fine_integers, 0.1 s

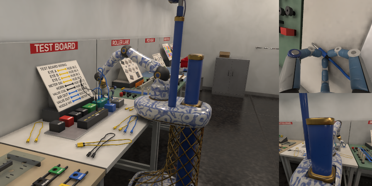R 551 -212 5, -19 -49 -85, 32 79 -52, 16, tips 0 -19 131, 14 6 132, -13 6 132. Base. Camera -353 1637 597, 32 -92 -25, -94 -34 5
55142,-21214,503,-5520,-28750,8154,1640,0,-1874,13148,1392,614,13231,-1337,598,13243,0,0,0

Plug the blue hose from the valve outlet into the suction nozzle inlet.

55064,-21267,124,-5496,-28718,8168,1159,0,-2002,13223,892,514,13231,-837,498,13243,3,-10,2
